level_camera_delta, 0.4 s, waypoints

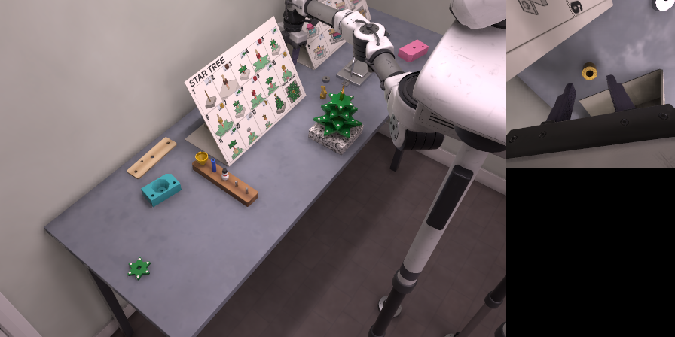R 115 1081 1428, -8 99 -7, 62 0 -78, 50. Base. Camera 1948, -1 77 64, 100 1 0

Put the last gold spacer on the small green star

R499540501500500500500 B500500500
